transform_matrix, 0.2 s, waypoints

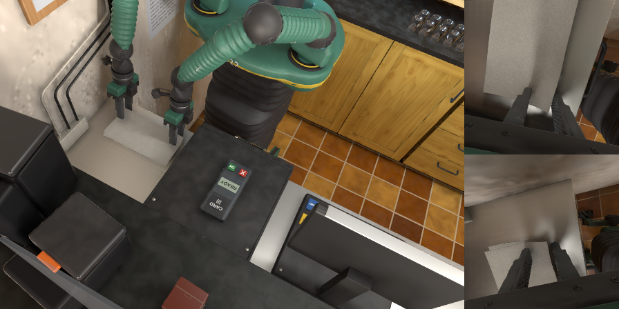R 467 -261 923, 16 2 -99, -98 -11 -16, 35. L 442 -49 923, 16 1 -99, -98 -12 -16, 35. Base. Camera 997 412 1966, -50 -22 -84, -55 83 11
right matrix: 0.115 -0.980 0.160 0.467 -0.993 -0.113 0.022 -0.261 -0.003 -0.161 -0.987 0.923; gripper: 0.035
left matrix: 0.118 -0.980 0.157 0.442 -0.993 -0.117 0.014 -0.049 0.004 -0.158 -0.987 0.923; gripper: 0.035
base: 0.000 0.000 0.000

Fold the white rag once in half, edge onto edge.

right matrix: 0.115 -0.987 0.113 0.456 -0.993 -0.114 0.016 -0.262 -0.003 -0.114 -0.994 0.927; gripper: 0.050
left matrix: 0.118 -0.988 0.102 0.431 -0.993 -0.118 0.011 -0.050 0.001 -0.102 -0.995 0.927; gripper: 0.050
